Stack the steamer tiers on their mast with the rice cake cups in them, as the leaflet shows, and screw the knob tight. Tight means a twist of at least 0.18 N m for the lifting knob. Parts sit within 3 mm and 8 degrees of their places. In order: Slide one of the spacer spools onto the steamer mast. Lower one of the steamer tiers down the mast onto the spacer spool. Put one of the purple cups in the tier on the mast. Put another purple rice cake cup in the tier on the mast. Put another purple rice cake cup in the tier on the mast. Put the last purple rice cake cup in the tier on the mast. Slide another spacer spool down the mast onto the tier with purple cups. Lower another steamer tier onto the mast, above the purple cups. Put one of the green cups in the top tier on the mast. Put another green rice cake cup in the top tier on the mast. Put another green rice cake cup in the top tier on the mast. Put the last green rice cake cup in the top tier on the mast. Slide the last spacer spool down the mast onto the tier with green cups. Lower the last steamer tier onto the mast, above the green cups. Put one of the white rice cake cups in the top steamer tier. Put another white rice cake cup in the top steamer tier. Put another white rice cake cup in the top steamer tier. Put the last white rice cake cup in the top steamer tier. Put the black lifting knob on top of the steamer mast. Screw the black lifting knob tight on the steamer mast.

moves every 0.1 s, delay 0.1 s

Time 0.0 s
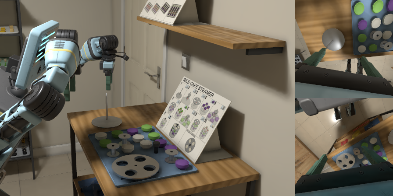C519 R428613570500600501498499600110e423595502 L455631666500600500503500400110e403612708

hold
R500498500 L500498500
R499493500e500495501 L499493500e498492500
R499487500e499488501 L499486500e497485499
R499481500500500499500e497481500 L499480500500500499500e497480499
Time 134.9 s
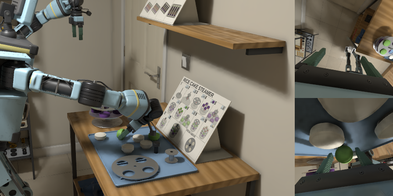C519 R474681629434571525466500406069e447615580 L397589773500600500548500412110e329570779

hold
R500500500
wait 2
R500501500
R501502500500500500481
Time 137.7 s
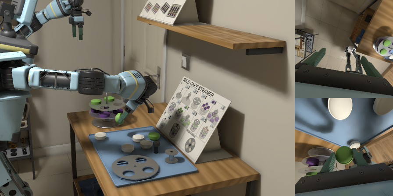C519 R473664637448584514474500403054e448601576 L397590773500600500548500412110e329570779

R497491517496494483500
R498491516496494483500
R499490516497494483500
R500490515498494483500
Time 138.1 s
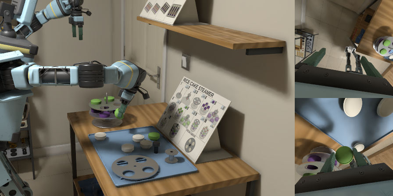C519 R472659645473596504484500401054e447593577 L397589773500600500548500412110e329570779

R500489515498495483500
R499489515498495483500
R499489516498495483500
R500490516499494483500
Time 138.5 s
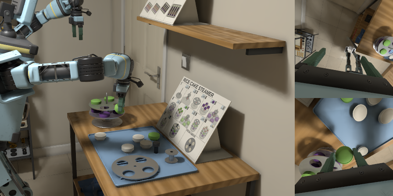C519 R471654652498600500492500400054e447587580 L397589773500600500548500412110e329570779

R500491516499494483500
R499492517499495483500e499486512
R499492518500495483500e499487513
R498494519500494483500e499489514
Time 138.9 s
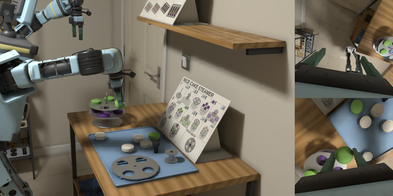C519 R471651658521598500500500400054e447583583 L397589773500600500548500412110e329570779

R497496519500495483500
R497498521501495483500
R496500523501494483500
R495500525502494483500
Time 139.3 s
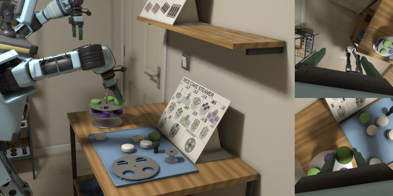C519 R470650667545589503508500400054e447579590 L397589773500600500548500412110e329570779

R493500526502494483500
R493501526502494485500
R493502524502494487500e498500526
R494505518502496491500
